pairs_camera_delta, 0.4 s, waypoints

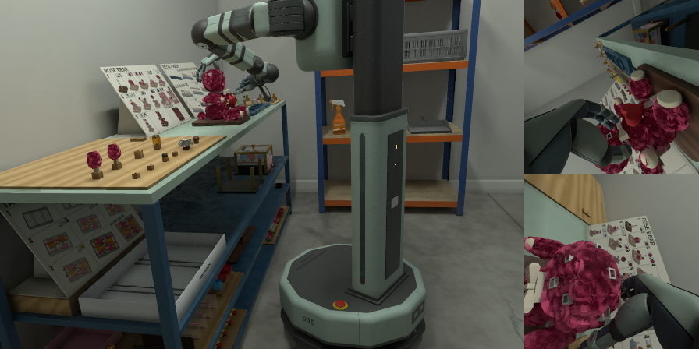R -227 -418 1688, -2 89 45, -90 19 -40, 81, tips 13 -11 103, 18 86 105, 3 90 105, -11 90 102. L -102 -341 1589, -87 37 33, -17 40 -90, 35, tips 13 -15 105, 20 -63 106, 5 -63 106, -8 -34 55. Base. Camera 1026, -7 -96 -28

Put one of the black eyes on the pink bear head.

R: position x=+0 y=+0 z=+0 thumb thumb_x=+0 thumb_y=+0 thumb_z=+0 index index_x=+1 index_y=+3 index_z=-1 middle middle_x=+0 middle_y=+0 middle_z=+0 ring ring_x=+0 ring_y=+0 ring_z=+0 | L: position x=+3 y=+5 z=+3 rotation rx=-0.8 ry=+0.6 rz=+3.4 grip=+1 thumb thumb_x=+0 thumb_y=+1 thumb_z=+0 index index_x=+0 index_y=+0 index_z=+0 middle middle_x=+0 middle_y=+0 middle_z=+0 ring ring_x=+0 ring_y=+0 ring_z=+0 | base forward=+0 left=+0 turn_left=+0.0
